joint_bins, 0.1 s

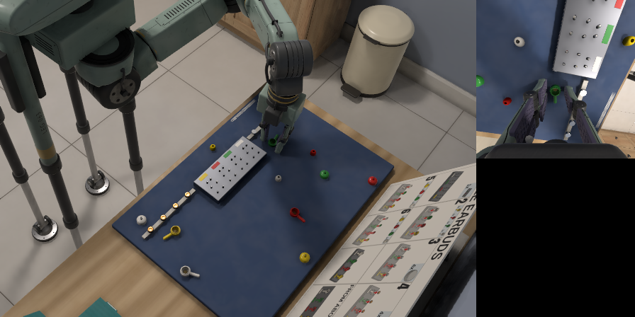R joints -80 106 66 114 -115 -105 39, 599 133 37, 0 0 -100, -98 -17 0, 30. Torso joints 605. Base. Camera 932 -541 1006, -30 49 -82, 78 62 8

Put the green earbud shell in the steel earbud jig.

128 128 128 128 128 128 128 63 128 128 128 128
